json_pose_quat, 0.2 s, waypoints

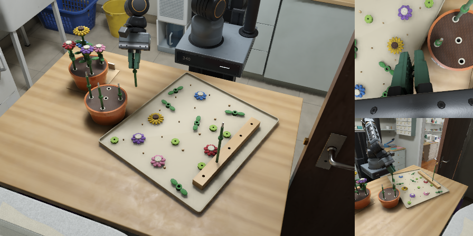R 552 -111 196, 60 17 -79, 28 -96 0, 7. Base. Camera 1383 331 898, -66 -23 -71, -34 94 2
{"arm": {"position": [0.552, -0.111, 0.196], "rotation": [0.045, -0.936, -0.132, -0.325], "gripper": 0.007}, "base": [0.000, 0.000, 0.000]}

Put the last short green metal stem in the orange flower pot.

{"arm": {"position": [0.556, -0.161, 0.198], "rotation": [0.040, -0.937, -0.126, -0.323], "gripper": 0.000}}
